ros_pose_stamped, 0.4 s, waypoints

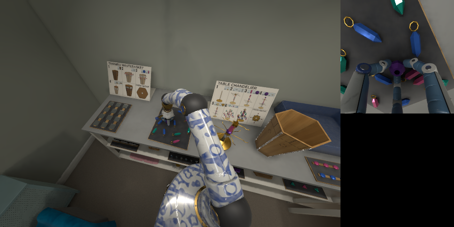R 487 370 845, 0 0 -100, 90 44 0, 30, tips 0 -23 146, 20 12 146, -20 12 146. Base. Head 20 52. Camera 11 177 1607, 58 21 -79, 34 -94 0
pose: {position: {x: 0.4869, y: 0.3697, z: 0.8452}, orientation: {x: 0.527, y: 0.850, z: 0.000, w: 0.001}}
gripper: {position: 0.0301}
thumb: {thumb_x: 0.0000, thumb_y: -0.0230, thumb_z: 0.1461}
index: {index_x: 0.0199, index_y: 0.0116, index_z: 0.1460}
middle: {middle_x: -0.0200, middle_y: 0.0115, middle_z: 0.1460}
base: {forward: 0.0000, left: 0.0000, turn_left: 0.000}
head: {pan: 0.348, tilt: 0.908}

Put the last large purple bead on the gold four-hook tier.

pose: {position: {x: 0.4872, y: 0.3584, z: 0.8808}, orientation: {x: 0.516, y: 0.856, z: 0.000, w: 0.001}}
gripper: {position: 0.0153}
thumb: {thumb_x: 0.0000, thumb_y: -0.0175, thumb_z: 0.1442}
index: {index_x: 0.0128, index_y: 0.0071, index_z: 0.1432}
middle: {middle_x: -0.0129, middle_y: 0.0079, middle_z: 0.1430}
base: {forward: 0.0000, left: 0.0001, turn_left: 0.000}
